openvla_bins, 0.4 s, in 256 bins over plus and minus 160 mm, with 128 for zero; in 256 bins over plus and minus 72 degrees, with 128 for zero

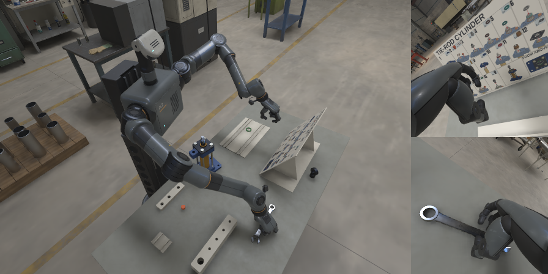R 268 412 1064, -9 57 82, 69 63 -37, 14, tips 17 26 108, 26 68 109, 6 44 75, -13 41 67. L 366 -95 1308, 6 71 70, -92 -24 32, 16, tips 17 -24 107, 26 -69 109, 6 -44 75, -13 -41 66. Base. Camera 1839, -6 -71 -70

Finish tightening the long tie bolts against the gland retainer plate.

124 113 112 128 128 127 36 128 128 128 128 127 128 128 128 128 128 128 128 128 128 128 128 128 128 45 128 128 128 128 128 128 128 128 128 128 128 128 128 128 128
